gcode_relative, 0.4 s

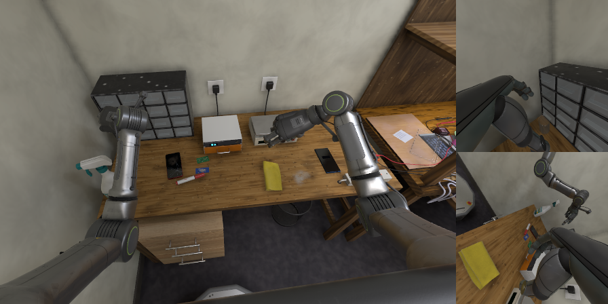R 649 -275 222, 41 8 -91, -18 98 0, 61, tips 18 16 148, 28 95 149, 8 95 149, -12 48 79, -25 47 70. L 783 318 263, 55 3 -84, -31 -92 -23, 102, tips 18 4 149, 28 -116 149, 8 -116 149, -12 -48 79, -26 -47 71. Camera 133 -10 809, 63 -8 -77, -12 -99 0

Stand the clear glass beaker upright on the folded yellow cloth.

T1 G91 G1 X0.0 Y0.0 Z0.0 A0.0 B0.0 C0.0 S60.0
T2 G91 G1 X26.6 Y26.0 Z-22.5 A-4.6 B-5.9 C14.2 S102.7
